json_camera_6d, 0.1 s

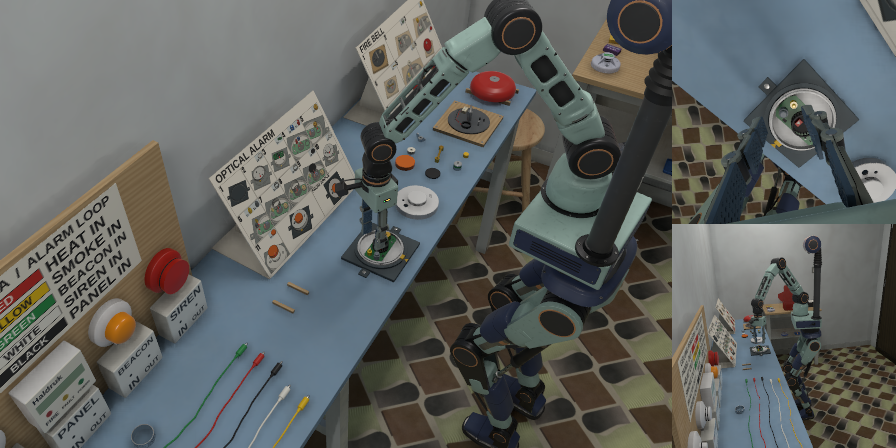R 90 24 1567, 0 70 71, -49 -62 61, 48. Base. Camera 2046, -1 -70 -71
{"arm": {"position": [0.090, 0.024, 1.567], "rotation": [-0.874, 0.350, -0.338, -0.487, -0.623, 0.612], "gripper": 0.048}, "base": [0.000, 0.000, 0.000]}

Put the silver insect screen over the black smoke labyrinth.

{"arm": {"position": [0.090, 0.025, 1.567], "rotation": [-0.873, 0.350, -0.338, -0.487, -0.623, 0.612], "gripper": 0.048}, "base": [-0.003, 0.021, -0.001]}
